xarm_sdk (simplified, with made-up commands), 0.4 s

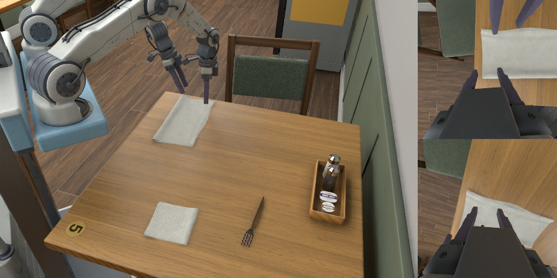R 784 15 59, -4 -1 -100, -48 -88 3, 46. L 735 122 61, 28 -24 -93, -62 -79 2, 46. Camera 269 -1019 778, 35 69 -63, 89 -45 0
right.set_servo_cartesian([784.4, 14.8, 59.4, 178.5, 1.5, -28.4])
right.set_gripper_position(486)
left.set_servo_cartesian([734.7, 121.6, 60.6, 178.9, -21.6, -37.7])
left.set_gripper_position(488)

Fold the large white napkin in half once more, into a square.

right.set_servo_cartesian([807.5, 54.3, 60.7, 180.1, 0.1, -41.8])
left.set_servo_cartesian([727.2, 126.6, 60.4, 180.1, -22.2, -41.5])
